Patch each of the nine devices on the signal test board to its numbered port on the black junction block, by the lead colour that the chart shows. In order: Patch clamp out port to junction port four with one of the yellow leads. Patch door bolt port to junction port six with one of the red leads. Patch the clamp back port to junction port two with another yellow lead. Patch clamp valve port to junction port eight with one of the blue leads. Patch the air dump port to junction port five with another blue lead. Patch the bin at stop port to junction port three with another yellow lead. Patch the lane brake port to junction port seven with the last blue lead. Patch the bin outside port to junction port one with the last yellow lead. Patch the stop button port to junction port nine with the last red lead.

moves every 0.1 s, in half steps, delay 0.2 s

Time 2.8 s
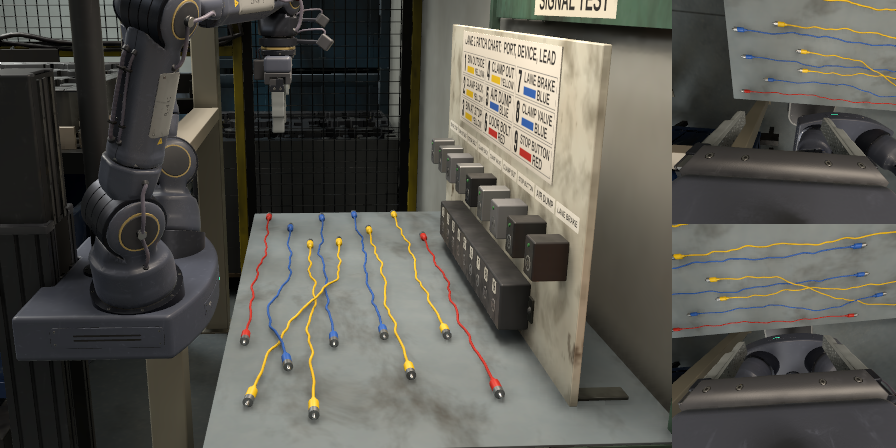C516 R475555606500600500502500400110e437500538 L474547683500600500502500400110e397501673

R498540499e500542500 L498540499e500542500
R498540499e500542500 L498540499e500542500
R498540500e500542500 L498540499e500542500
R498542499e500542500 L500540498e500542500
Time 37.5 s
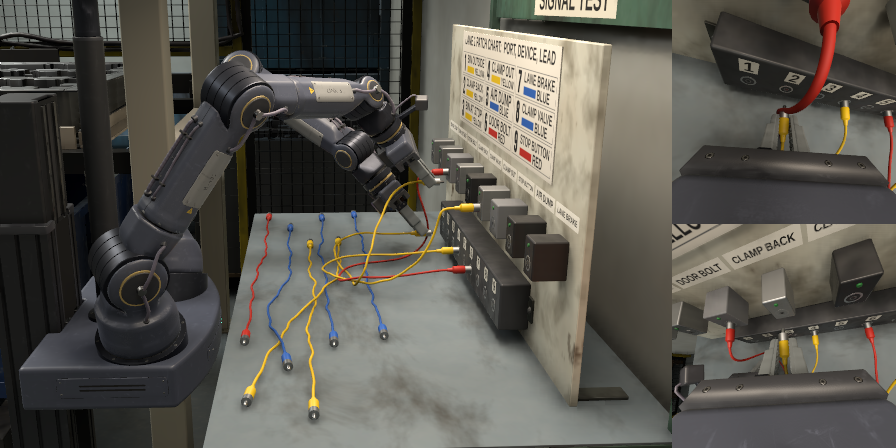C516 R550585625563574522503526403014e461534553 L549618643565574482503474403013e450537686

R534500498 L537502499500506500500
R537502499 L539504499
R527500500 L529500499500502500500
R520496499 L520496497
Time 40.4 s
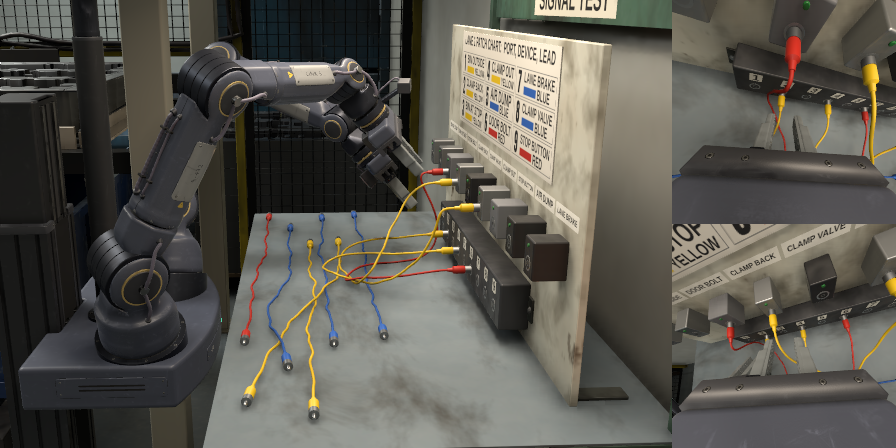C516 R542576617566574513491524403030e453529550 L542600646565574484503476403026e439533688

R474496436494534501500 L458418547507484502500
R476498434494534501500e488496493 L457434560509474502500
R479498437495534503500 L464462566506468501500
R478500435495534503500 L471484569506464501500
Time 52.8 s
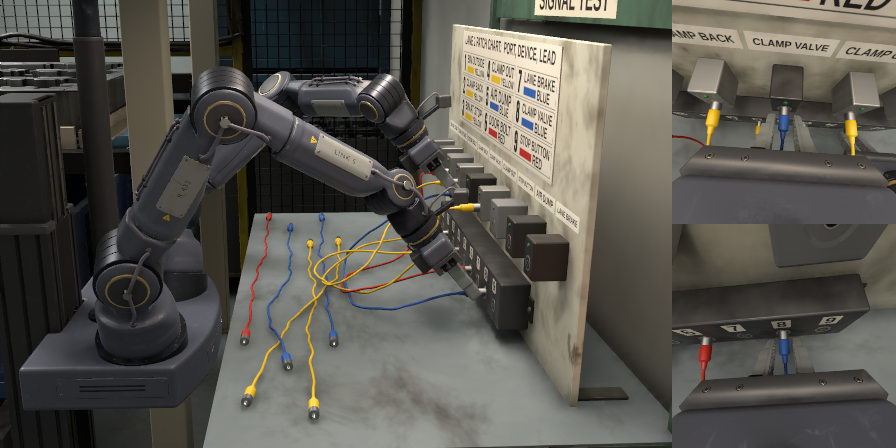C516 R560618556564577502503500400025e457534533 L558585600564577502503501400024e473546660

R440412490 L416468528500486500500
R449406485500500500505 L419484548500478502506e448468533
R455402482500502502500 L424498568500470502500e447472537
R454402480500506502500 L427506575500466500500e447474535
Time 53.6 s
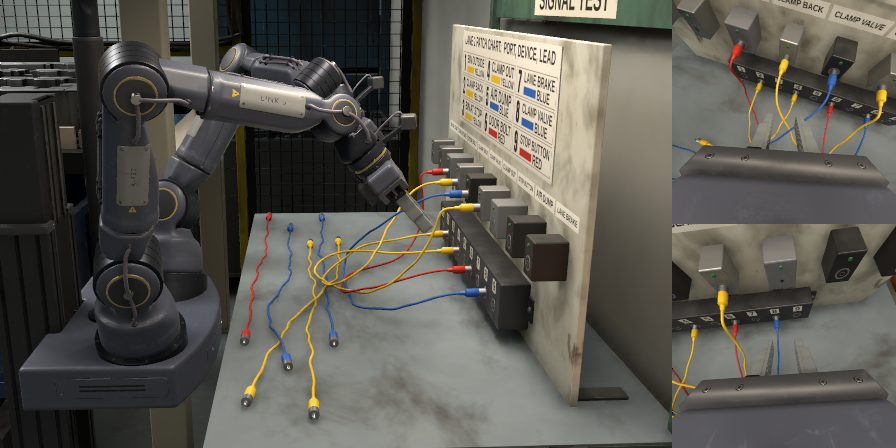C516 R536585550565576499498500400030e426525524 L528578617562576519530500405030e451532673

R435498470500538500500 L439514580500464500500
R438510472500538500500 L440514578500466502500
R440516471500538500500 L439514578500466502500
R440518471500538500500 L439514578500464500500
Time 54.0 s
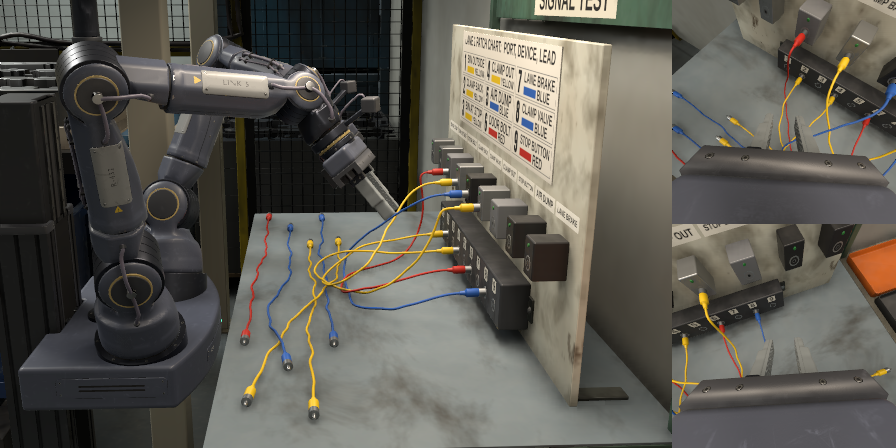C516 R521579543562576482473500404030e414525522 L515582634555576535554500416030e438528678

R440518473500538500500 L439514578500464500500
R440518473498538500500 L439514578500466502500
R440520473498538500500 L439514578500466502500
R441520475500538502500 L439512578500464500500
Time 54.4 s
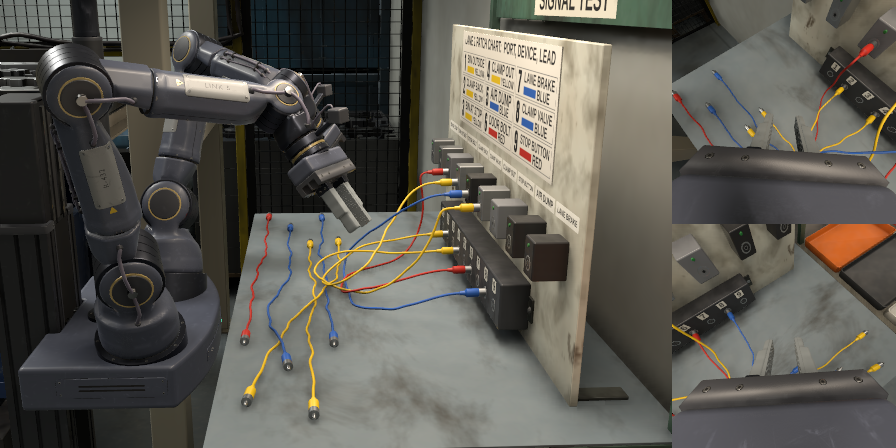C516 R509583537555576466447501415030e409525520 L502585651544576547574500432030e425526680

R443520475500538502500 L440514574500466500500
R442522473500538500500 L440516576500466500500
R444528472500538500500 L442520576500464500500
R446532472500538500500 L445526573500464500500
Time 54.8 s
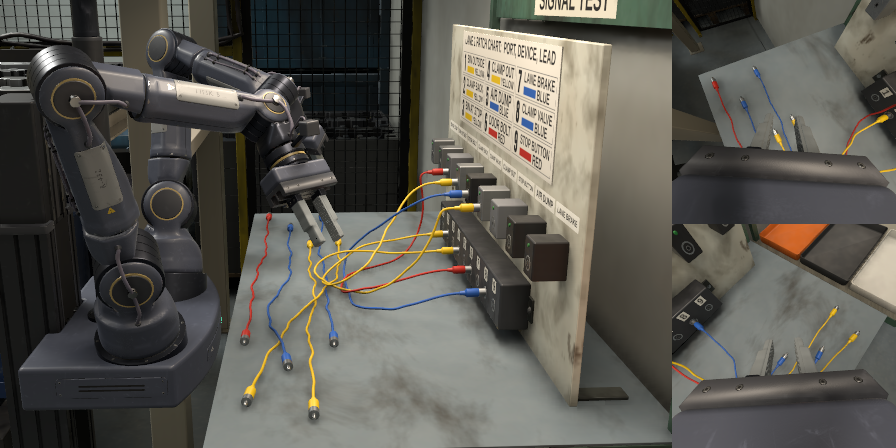C516 R496588531543576452425500434030e406526519 L489588668530577557588500453030e411525680

R451538475500538500500 L454540565500466500500
R455548474500538500500 L460554557500466500500
R465566475500536502500 L473572543500468502500
R480586478500534502500 L484588528500470502500
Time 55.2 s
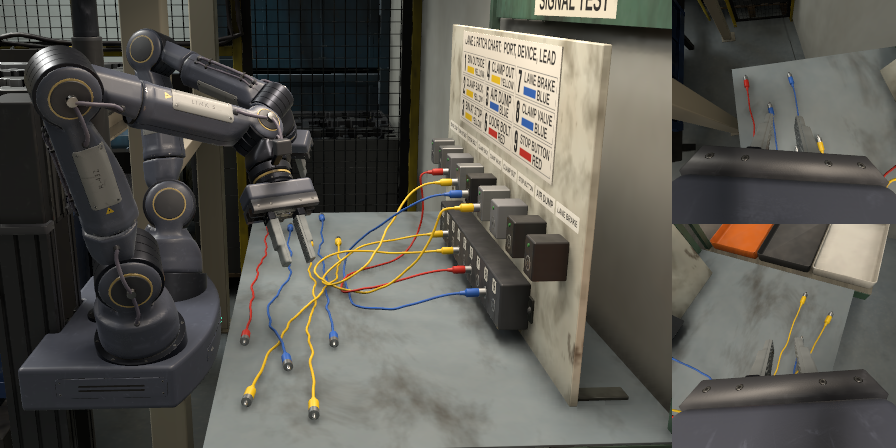C516 R485595526528576441410501457030e406526520 L478594683515577562597499478030e402524679

R492586483500528500500 L494584516500476500500
R497572488500520500500 L498566511500484500500
R498546492500512500500 L498542507500490500500
R497518497
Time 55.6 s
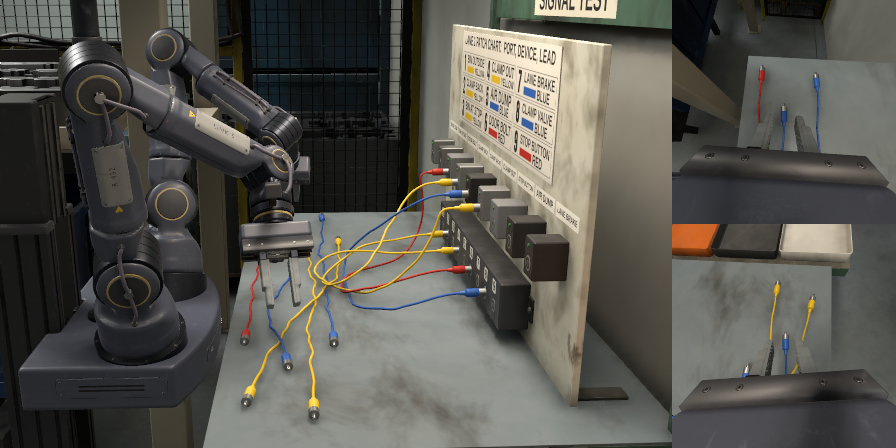C516 R480611521513576436402500481030e417524522 L474612690500577564600500499030e414525681

hold
R498498500 L498498499
hold
hold
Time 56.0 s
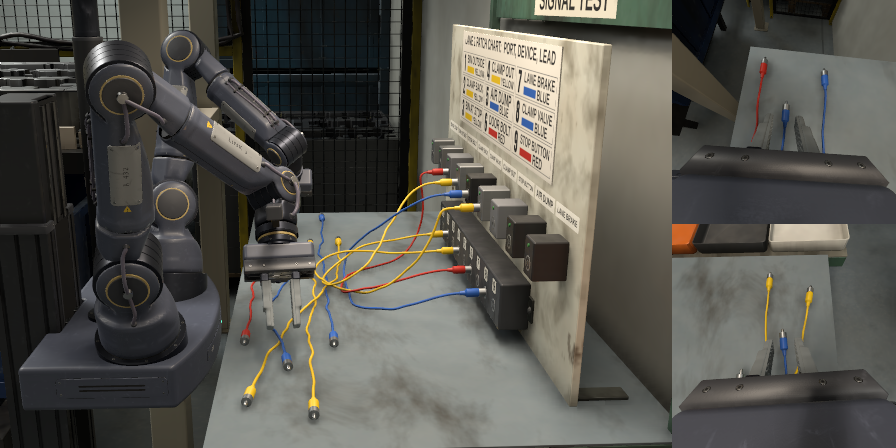C516 R480617520509576435401500486030e423524523 L474617691497577564600500504030e419526682

hold
R500500498 L500498498
hold
hold
R498500499 L500502502500500500497
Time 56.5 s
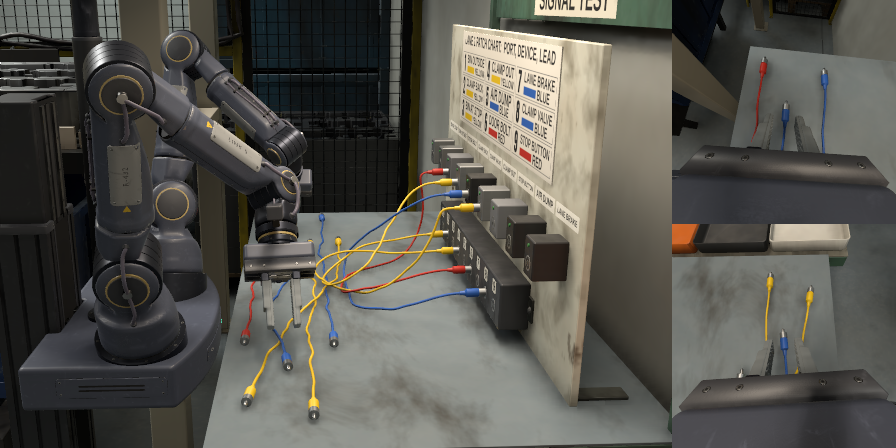C516 R480617520509576436401500486030e423524523 L474617691497577564600500504030e420526683

R500516490502498500500 L502516516
R501532479 L501530531
R503542479502498500500 L502542533501498498500
R502544483 L502544526
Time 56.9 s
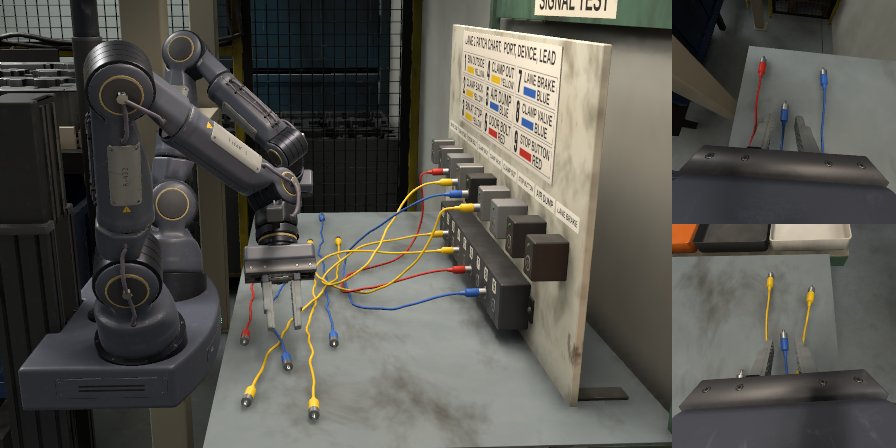C516 R480619519510576436401500485030e424525523 L475618692497577564600500504030e421526683

R500538492500498500500 L500538516e529514518
R500528498 L499530506
R498516500 L498518500
hold
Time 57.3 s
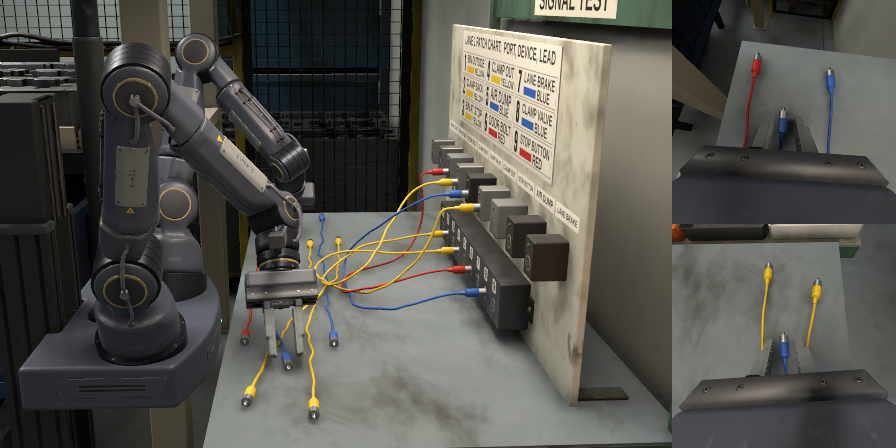C516 R481628515510577437401500484030e430525524 L475627698497576564600500505027e427528686

hold
R498498499500500500470 L498500499500500500473
hold
hold
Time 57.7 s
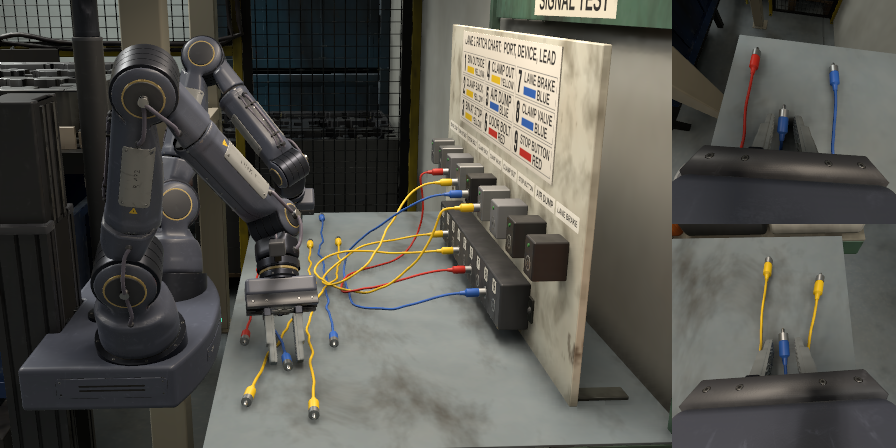C516 R481630515510577437401500484029e432526524 L475630698498576564600499504027e429529687

R498500500
hold
hold
hold
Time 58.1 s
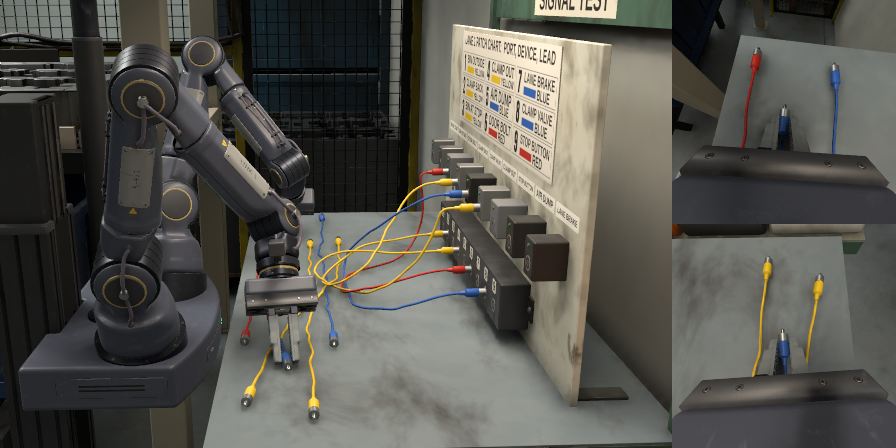C516 R481630515510577436401500484014e432526524 L475630698497576565600500505013e429529687

hold
R498470500500496500500 L500470500500506498500
R499438502500492500500 L500440500500510498500
R496410501502488500500 L498410499500514500500
R500396502500484500500 L499394496500516500500
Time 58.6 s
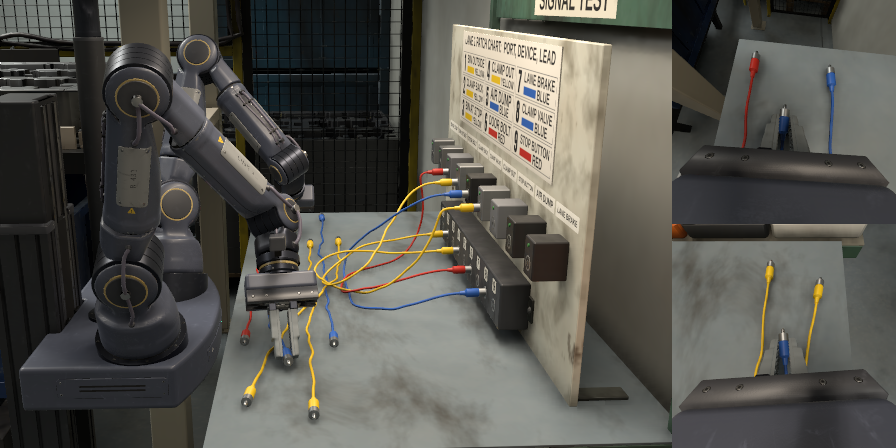C516 R481626515512577437402500482013e430525524 L475626698499576565600499502013e426528686

R507388502500480500500 L504386489500518500500
R515390505498476500500 L508390482500522500500
R526406504498472500500 L520402464500528500500
R534426506500470500500 L532414445500532500500
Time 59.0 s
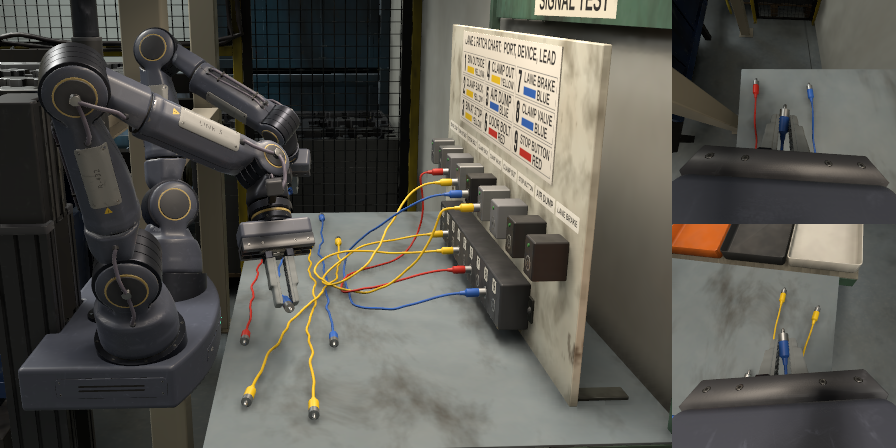C516 R482604516520577440405500469013e409525521 L476604696508577564599499489013e406524678

R539450507500472500500 L542440426500532502500
R541460507500472500500 L551458414500534502500
R541472507500472498500 L554478409500534500500
R539478507500474498500 L556484406500534498500
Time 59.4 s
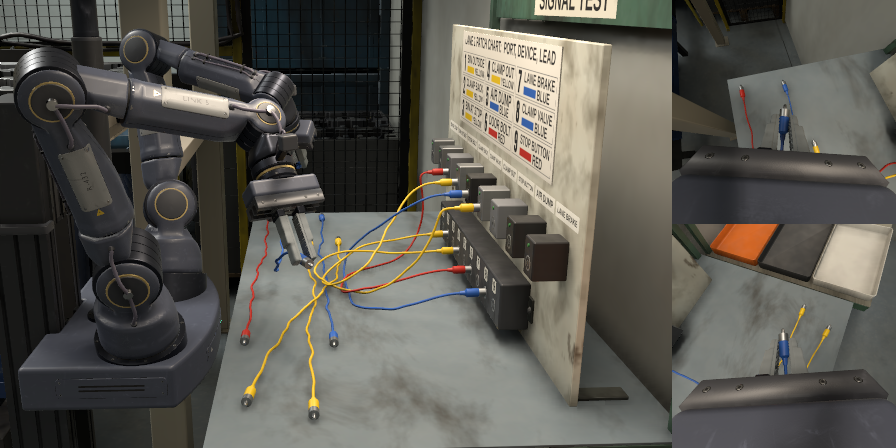C516 R490589517532577445414500450013e401527519 L483587683522577560594500466013e399524677

R538482505500474500500 L556486406500534500500
R543484506500472500500 L555488405500534500500
R543486506500474500500 L555488405500534500500
R541486507500474498500 L556486406500534498500
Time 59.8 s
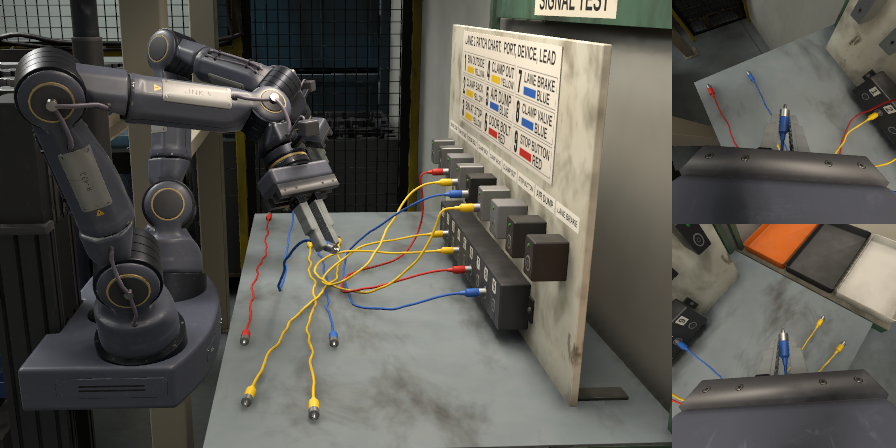C516 R498585519543577453426500433013e401527519 L496584663536577553583500443013e413525681

R541488507500474498500 L555486405500534498500
R541490507500474500500 L553486405500534500500e581516487
R541490507500474500500 L554486407500534500500e580518481
R541488507500472500500 L554486409500534498500e572518475
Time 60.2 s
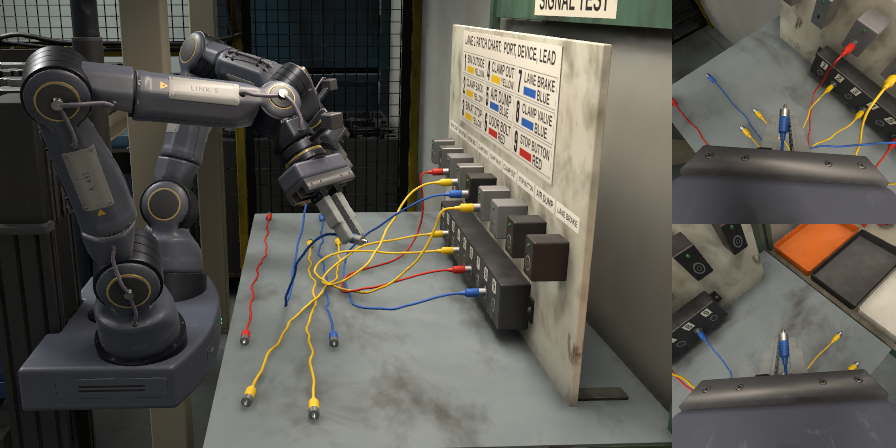C516 R508582520551577461440500420013e403526520 L508581642548576542566500425013e430526680

R541486507500472500500 L555486405498534499500
R539488507500474500500 L553488405498534499500
R541490507501474498500 L555494405500536498500
R543492506501474498500 L556506408500536498500
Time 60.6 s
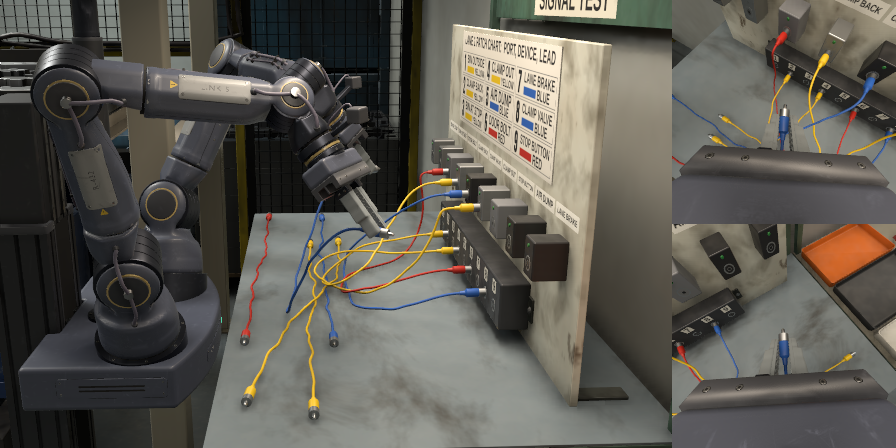C516 R517580521557577473457500410013e407525520 L520578622557577529545500411013e447531674

R543494508500472500500 L553534420500534500500
R543496508500474500500 L545562438500530498500e554534483
R543498508500474498500 L534582463500524498500
R547502507500474498500 L524598482500520500500
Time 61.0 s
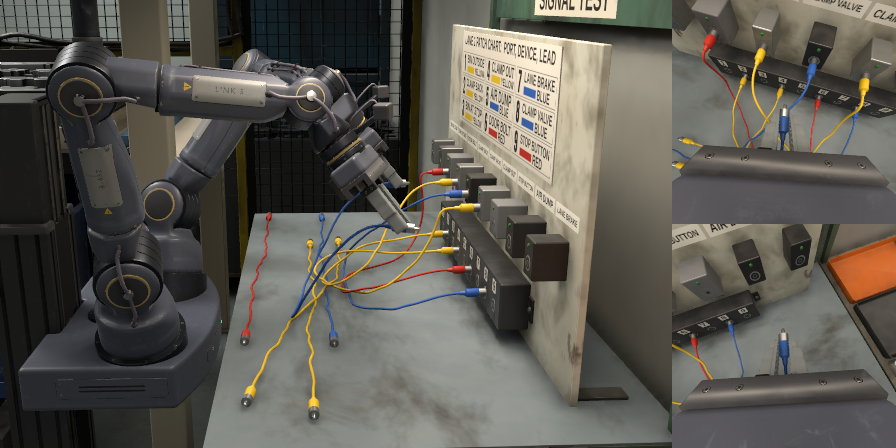C516 R527579523562577485476500403013e412525521 L532583603562577514522500402013e459536666

R551514506500474500500 L518600496498514500500
R555526505500476500500 L519602502498512500500e535534510
R563528504500482500500 L534598504500510500500e541542507
R566520503500488500500 L548582503500508500500e541544498
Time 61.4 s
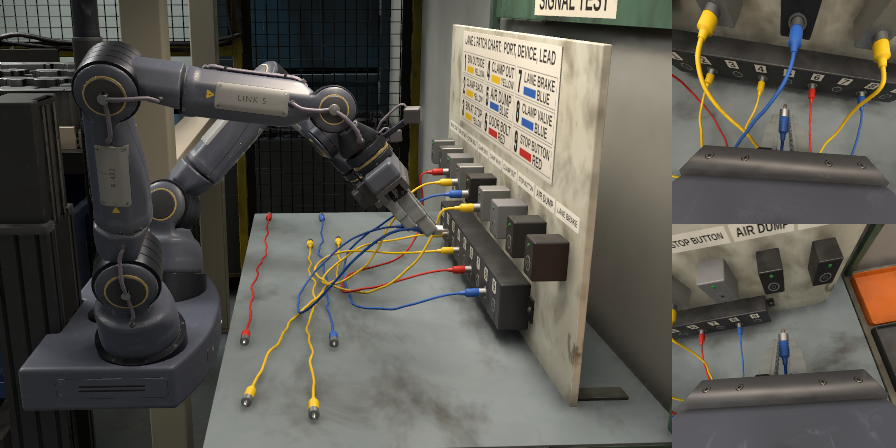C516 R538581524564577497495500400013e421525523 L538603599564577505508500400013e468542666

R558510503 L556548503500506498500e534536494
R542502502500498498500 L550512502e523526494
R521498503 L530498503
hold
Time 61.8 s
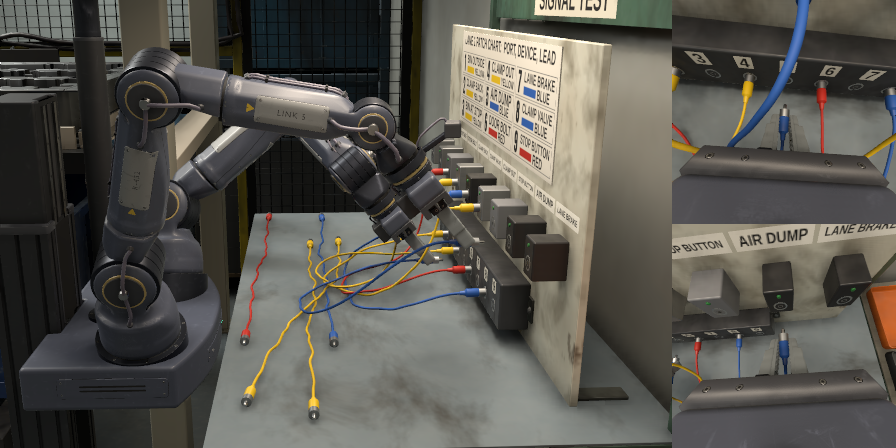C516 R551585524564577502503500400013e435527524 L548618599564577502503500400013e476551665

L500498502500500500500
hold
hold
hold
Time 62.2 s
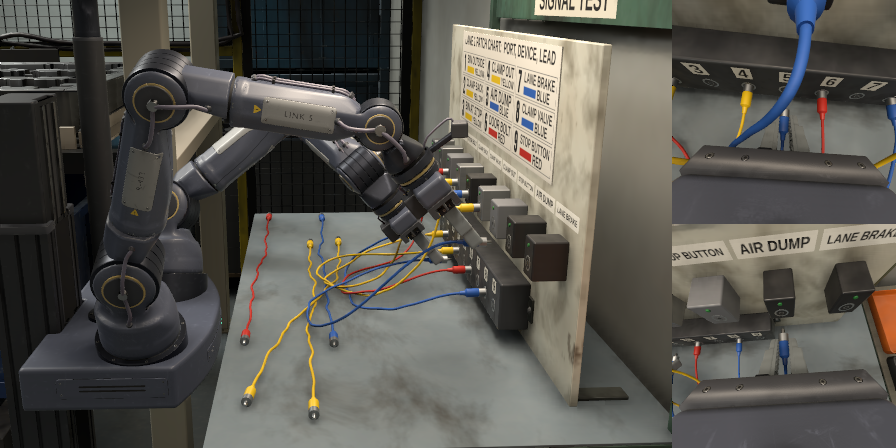C516 R553585525564577502503500400013e438527524 L551618599564576502503500400013e477552665

hold
L496498501
R497496503
hold
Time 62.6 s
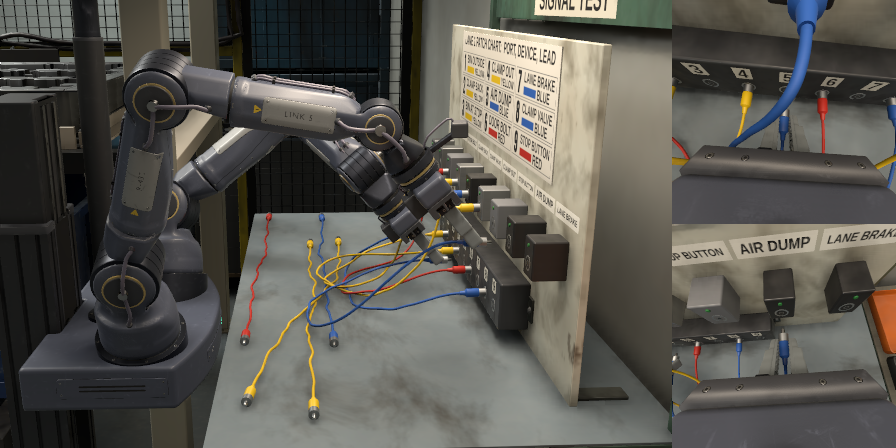C516 R553585525564577502503500400013e438527524 L551618600564577502503500400013e477552665

hold
hold
R516500500 L517498502
R535500502 L533498502
R537502501 L538500503
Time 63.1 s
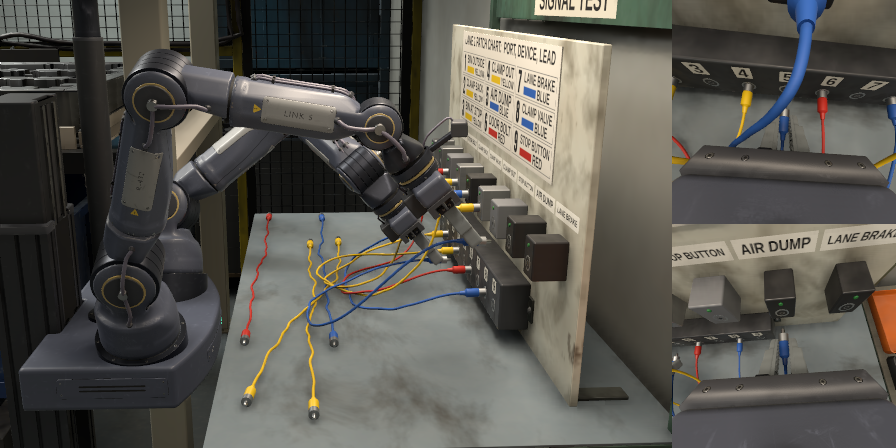C516 R553585525564577502503500400013e438527524 L551618600564577502503500400013e477552665

R527498502 L527498502
R519496502 L521496501
R519498502 L521498501
R521498501 L523498501
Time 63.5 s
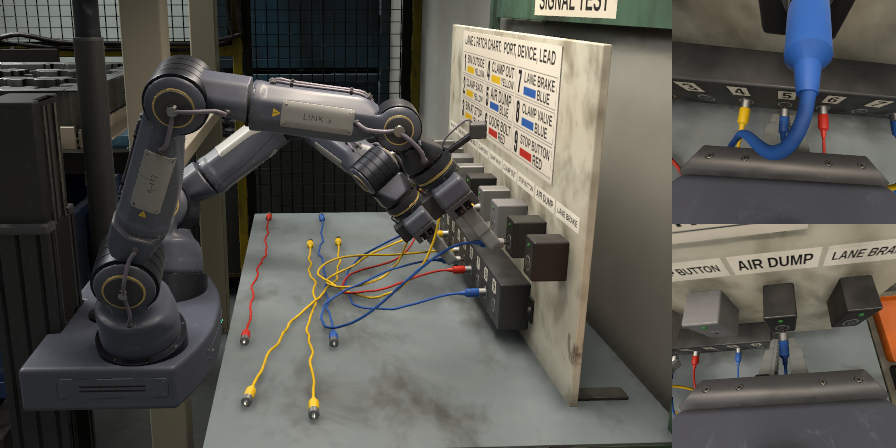C516 R560585525564577502503500400014e444529525 L558618600564577502503500400013e479555663

R523500501 L523498503
R519500502 L519498502
R513498501 L515498501
R502498501 L504498501
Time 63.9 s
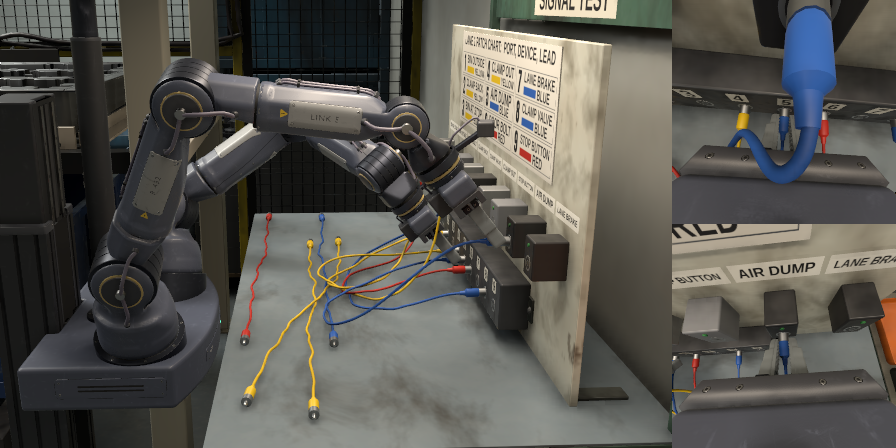C516 R562585525563578502503500400013e448531526 L560618600564577502503500400013e481556663

R494498501 L496498501
R492498502 L494498501
hold
R494498501
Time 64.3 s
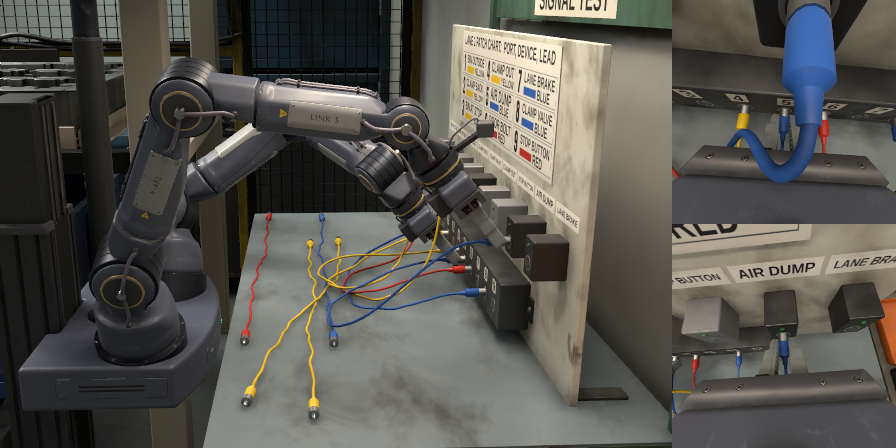C516 R562585525564577502503500400013e447530525 L560618600564577502503500400013e480556663

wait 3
L494496501
hold
hold
R502498501 L502496501
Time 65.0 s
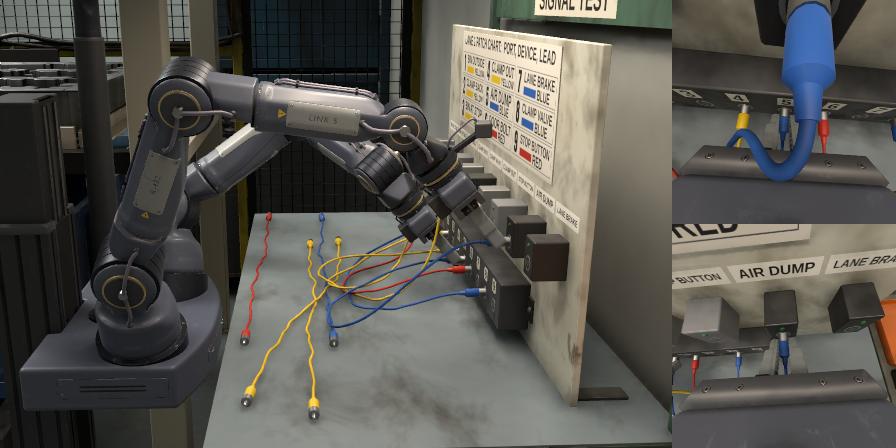C516 R562585525565576502503500400013e446530525 L560618600565576502503500400013e480555663

R509498502 L509496502
R506498501 L506496501
R500498502500500498512 L502496501500500498512
L500496500
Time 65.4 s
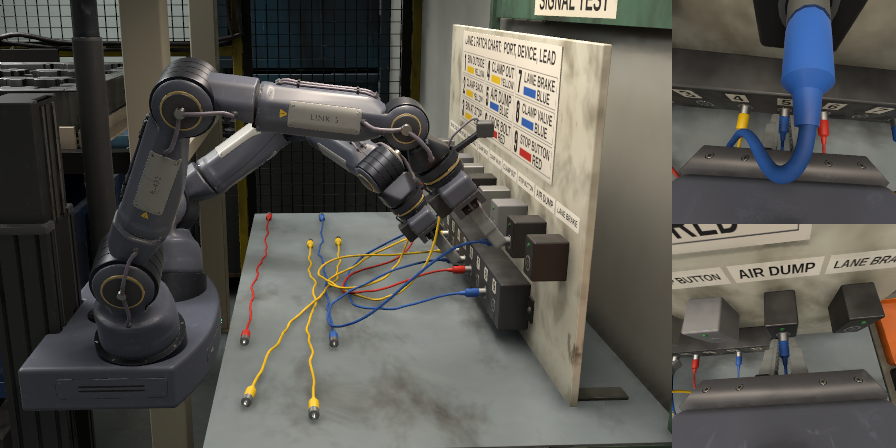C516 R562585525563577502503500400013e447530526 L560618600564577502503500400013e480556663

hold
R498498500 L500496502500500500500
hold
hold
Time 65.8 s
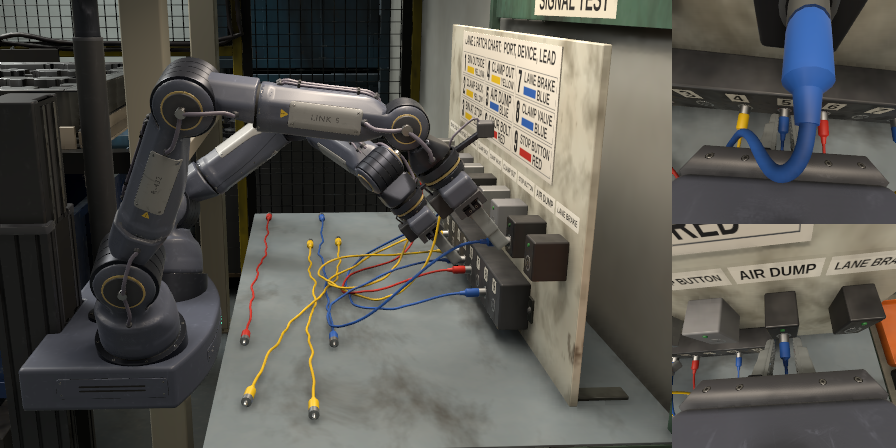C516 R562585525564577502503500400025e447530526 L560618600564576502503500400023e480555663

R494496501 L494496501
R473486500 L469486499e492490510
R451476499 L442472499
R430464498500504500500 L431444504
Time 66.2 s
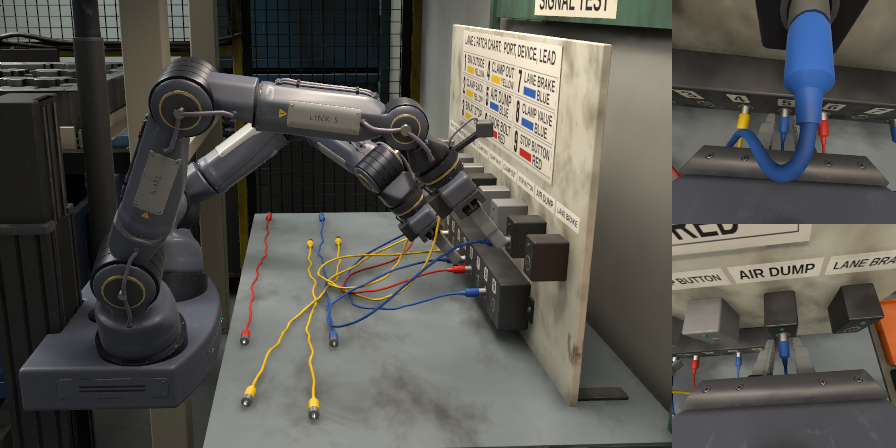C516 R562585525564577502503500400025e446530525 L559617600565576502503500400025e480555663

R419466495500508502503 L434422510500500502504
R413476488500516502500 L439406512
R415492481500526500504 L450404514e454464521
R421502480500532500500 L454398521500496502500e453466519
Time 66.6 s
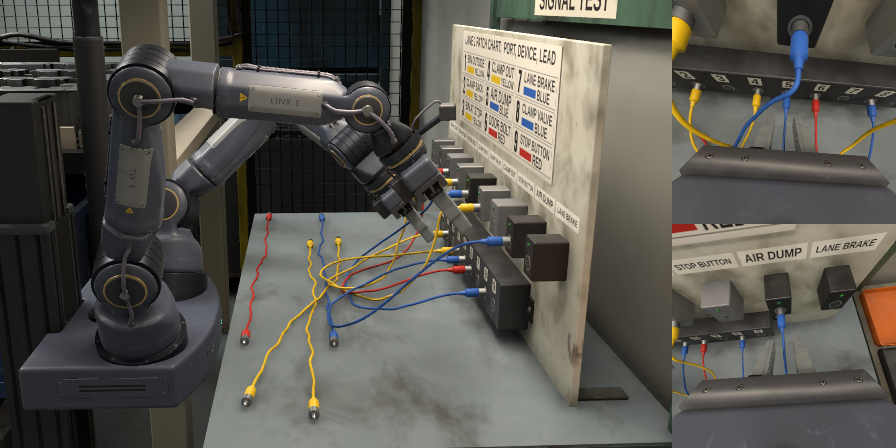C516 R546578524564577499499500400025e433526524 L545604601564577502503500400025e472547667

R429508480500532500500 L454404530500490502500e452466516
R434512481500532502500 L450416541500480500500e451466512
R438514480500532502500 L451436553500470500505
R440514479498532500500 L452456559500462500500
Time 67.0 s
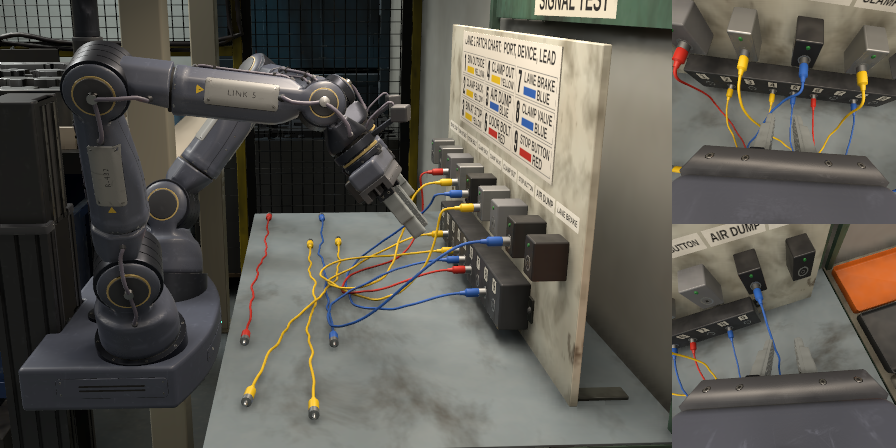C516 R530579519562577485476501403029e417524522 L535584606564577505508500400025e461538671

R440516479498532500500 L458478557500460500500
R440516479500534500500 L464492556500462500500
R440516479500534500500 L466498557500460500500
R440516479500532500500 L468502557500460500500
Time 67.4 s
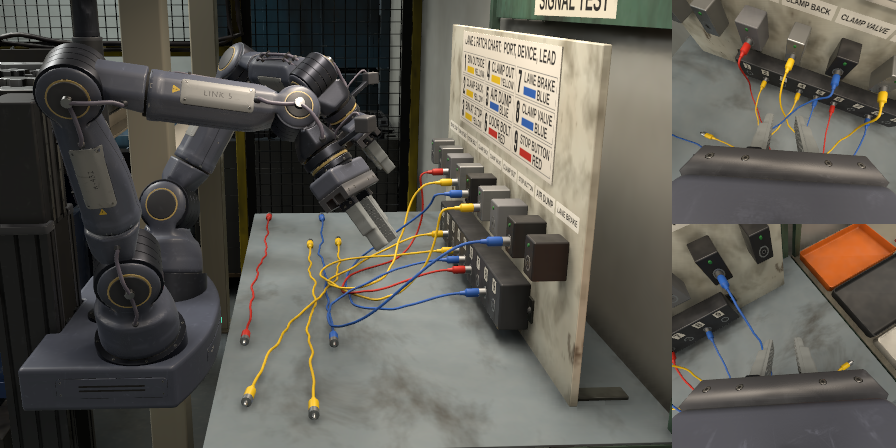C516 R517583514557577470454500411029e408525520 L526576618560577521534499406030e452533673

R440516479500532502500 L468504555500460502500
R442516479500532502500 L467506553500462502500
R440516479500534500500 L467506553502462500500
R440516479500532500500 L469504553502462500500e495500505
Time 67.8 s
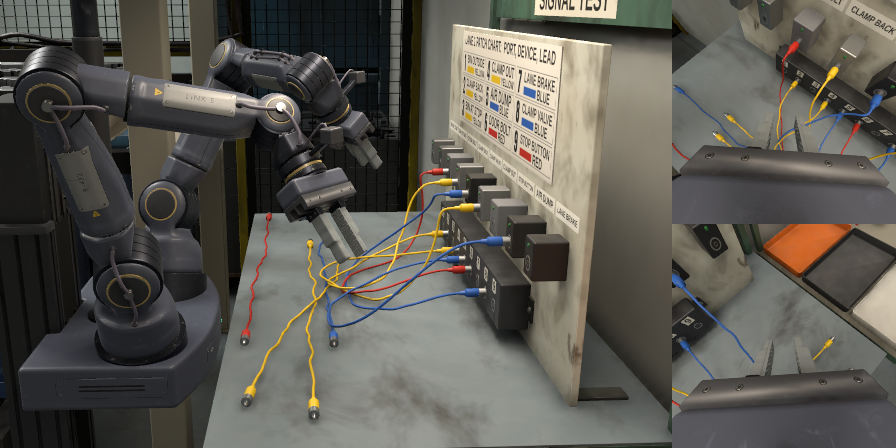C516 R505587510548577458434500425029e402526519 L519576630551577538560500420030e447530673

R440516479500532500500 L469504553500462500500
R442516479500532500500 L469506553500462500500
R442516479500532500500 L469510553500462500500
R440518479500534502500 L469516553500460500500
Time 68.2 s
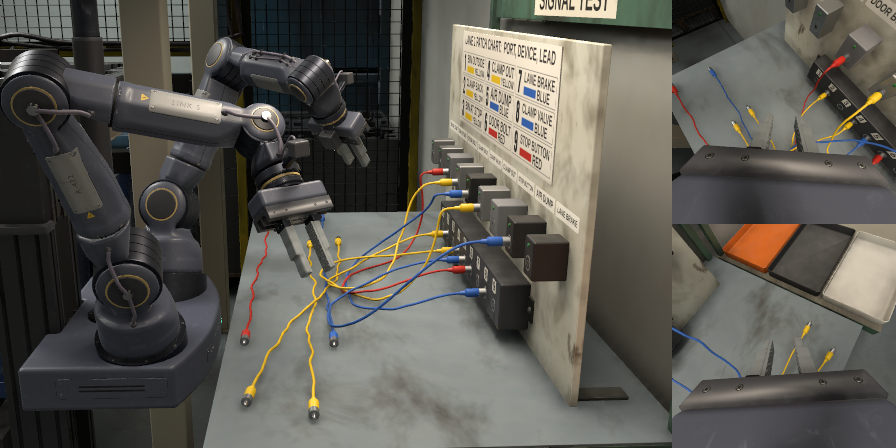C516 R492590505537577448418500443029e397527519 L513578641539577551580499440030e445530675

R444520480500534502500 L471524550500462500500
R446524480500532500500 L471536550500462502500
R448530480498532500500 L474550547500462502500
R452536481500532500500 L481574540500464500500
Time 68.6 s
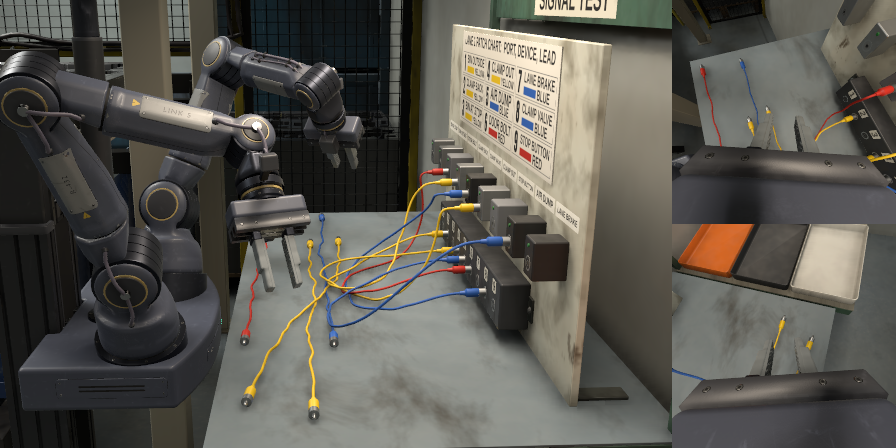C516 R480595501522577441406500465029e394528520 L507582652523577560594499465030e443529676

R458544481500532500500 L487594532500468500500e535518508
R471560480500532500500 L491604523500474500500e547524507
R486570483500530500500 L497602513500480500500e550528502
R493568487500526502500 L498588509500486500500
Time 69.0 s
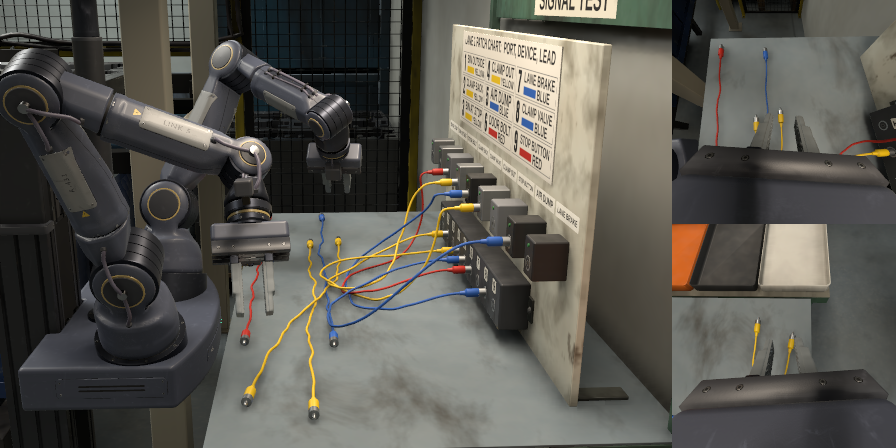C516 R471604496508577437401501488029e395527521 L503600660506577564599500490030e447532677

R496552491500520500500 L498564507500490500500
R495528495 L497534503
R496508499
L498498500
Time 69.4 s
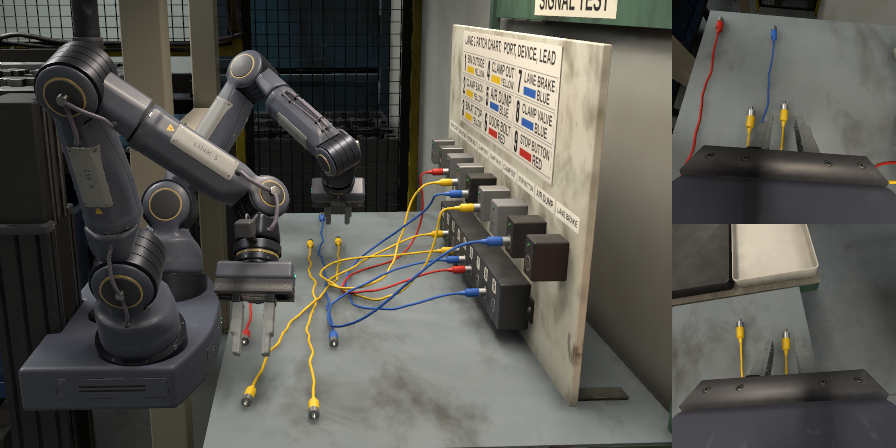C516 R470617493496577436400500506029e409525522 L503617662500577564600500500030e456537677

hold
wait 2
R500498500 L500500500
L502500500
R500500500
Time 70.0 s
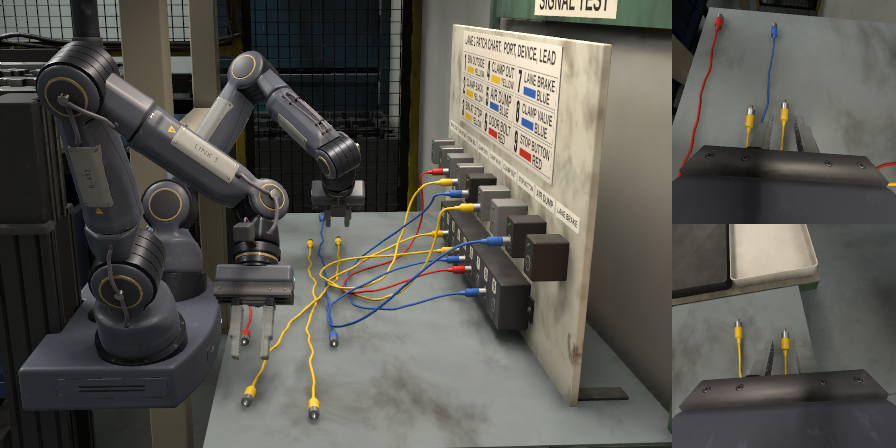C516 R470617493497577436400500506029e410525522 L503617662500577564600500500030e457537677

hold
hold
hold
R496516491500504500500 L498516517500498500497
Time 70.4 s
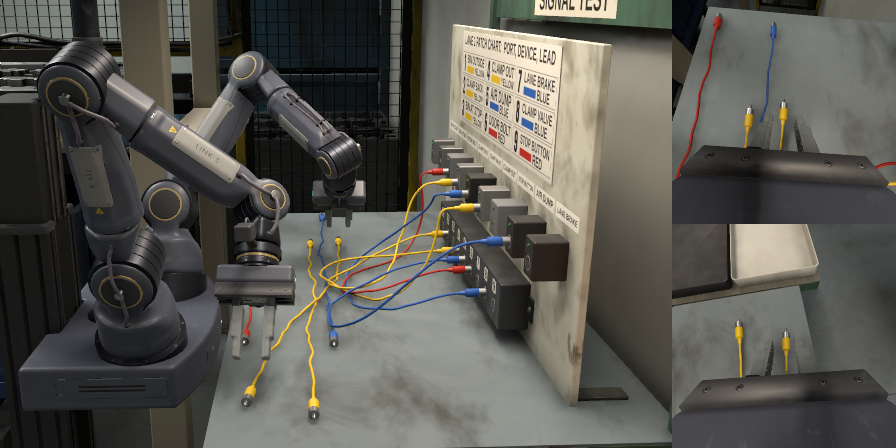C516 R470617493497577436400500506029e410525522 L504617662500577564600500500030e457538677

R493534481500508500500 L498532533
R495544481499508502500 L499542539500498500500
R494542485498506500500 L499542531
R496538493500504500500 L498540519500498498500
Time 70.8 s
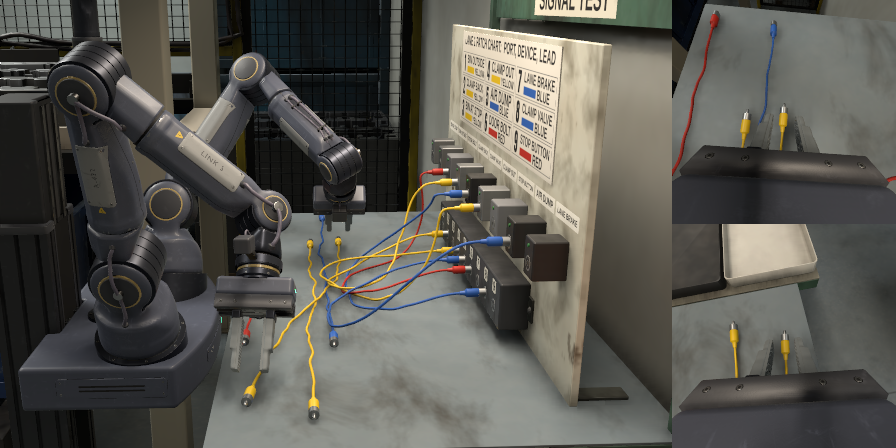C516 R469622490494577436400500509029e414525522 L504622666499577564600500501030e457538678

R498528499 L498532507
R498514500 L498518500
R498504500
hold
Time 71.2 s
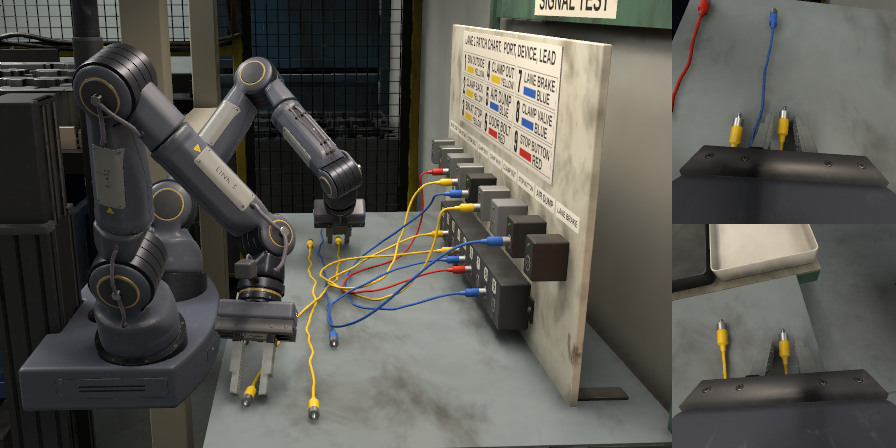C516 R469630489492577436401499512029e423525521 L504630669499577564600500502027e460541680

R498500500500500500471 L498500500500500500473
hold
hold
hold
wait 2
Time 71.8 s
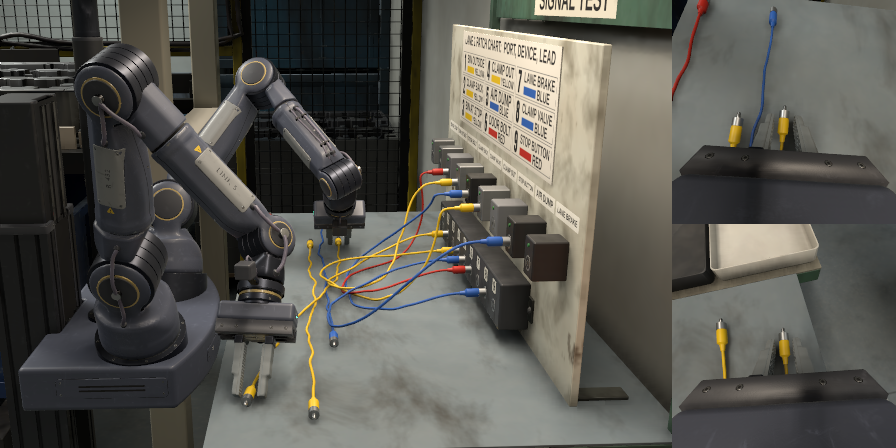C516 R469630489492577436401500512017e423525521 L504630669499577564600500502027e460541679

hold
hold
R498472500500494500500 L500472500500504500500e485492508
R498440500500490500500 L500440500500508500500e465478508
R497410503500486500500 L498410499500512500500e446466507
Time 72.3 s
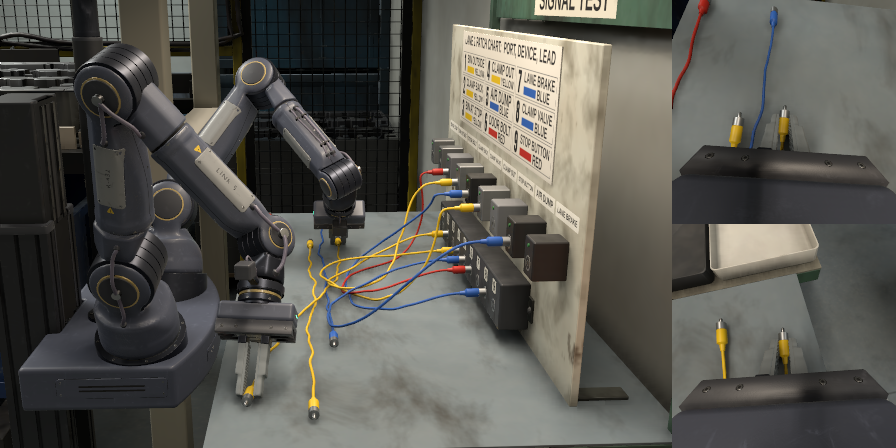C516 R469630489492577436401500512014e423525521 L503630669499577564600500502013e460541679

R499392504500482500500 L498392499500514500500e437462505
R502388510500480500500 L498388499500514500500e437466503
R507390519500478500500 L502388501500516500500e439470502
R518404539498476500500 L506400507500520500500e443478503
